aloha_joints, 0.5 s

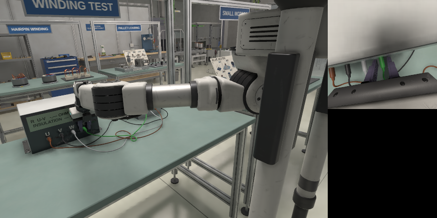R joints -60 90 97 71 -87 -60 -12, 900 263 60, 41 0 -91, 0 -100 0, 25. Torso joints 675. Base. Camera -5 483 442, 75 -57 -34, -62 -78 -5
[-1.049, 1.574, 1.690, 1.238, -1.522, -1.040, -0.216, 0.23, 0.675, 0.000, 0.000, 0.000]

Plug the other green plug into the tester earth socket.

[-1.216, 1.716, 1.658, 1.509, -1.609, -1.129, -0.312, 0.23, 0.670, 0.000, 0.000, 0.000]
